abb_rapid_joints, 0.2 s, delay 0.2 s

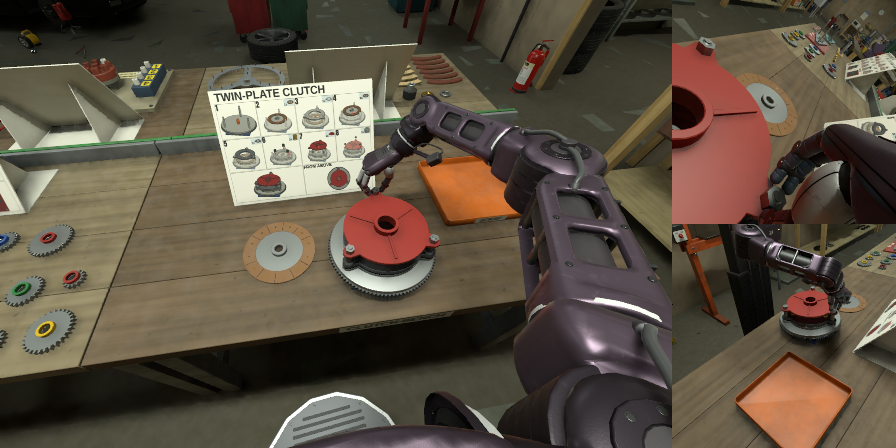R joints 82 42 -94 56 128 -70 -83, 566 -220 973, 0 0 -100, 7 100 0, 20, tips 12 23 105, 20 56 105, 5 55 104, -8 36 47, -18 35 43. Torso joints 731. Base. Head -13 52. Camera 125 -20 1445, 60 -14 -79, -23 -97 0
MoveAbsJ [81.7,42.2,-94.3,55.6,128.0,-70.0,-82.8], vmax, fine, tool0;
g_MoveTo 20.2;
Set_thumb [12.4,22.7,104.6];
Set_index [19.7,55.8,104.8];
Set_middle [5.1,55.1,104.3];
Set_ring [-8.4,35.9,46.8];
Set_little [-18.4,35.1,42.8];
Set_torso [731.3];
Set_base [0.0,0.0,0.0];
Set_head [-13.2,52.0];

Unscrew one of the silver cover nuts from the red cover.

MoveAbsJ [83.4,46.3,-97.9,63.7,127.5,-60.3,-71.8], vmax, fine, tool0;
g_MoveTo 29.5;
Set_thumb [12.5,17.4,104.2];
Set_index [19.7,59.5,104.8];
Set_middle [5.1,59.5,104.8];
Set_ring [-8.4,34.4,53.2];
Set_little [-18.0,33.5,48.1];
Set_base [0.2,-0.2,0.0];
